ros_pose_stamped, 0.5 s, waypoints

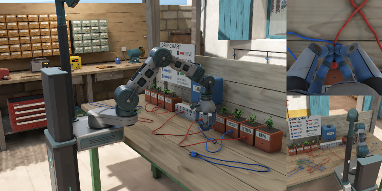R 573 -247 894, 0 0 -100, 69 72 1, 5, tips 0 -11 159, 11 0 159, 0 13 159, -12 0 159. Base. Camera -435 -1427 1466, 45 86 -24, 88 -48 -3
pose: {position: {x: 0.5730, y: -0.2469, z: 0.8942}, orientation: {x: 0.374, y: 0.927, z: 0.003, w: 0.001}}
gripper: {position: 0.0045}
thumb: {thumb_x: 0.0000, thumb_y: -0.0107, thumb_z: 0.1586}
index: {index_x: 0.0113, index_y: 0.0000, index_z: 0.1587}
middle: {middle_x: 0.0000, middle_y: 0.0129, middle_z: 0.1589}
ring: {ring_x: -0.0124, ring_y: 0.0000, ring_z: 0.1586}
base: {forward: 0.0000, left: 0.0000, turn_left: 0.000}

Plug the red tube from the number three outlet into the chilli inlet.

pose: {position: {x: 0.5990, y: -0.2450, z: 0.8902}, orientation: {x: 0.375, y: 0.927, z: 0.002, w: 0.007}}
gripper: {position: 0.0000}
thumb: {thumb_x: 0.0000, thumb_y: -0.0041, thumb_z: 0.1555}
index: {index_x: 0.0027, index_y: 0.0000, index_z: 0.1545}
middle: {middle_x: 0.0000, middle_y: 0.0030, middle_z: 0.1540}
ring: {ring_x: -0.0028, ring_y: 0.0000, ring_z: 0.1537}
base: {forward: -0.0001, left: 0.0000, turn_left: 0.000}
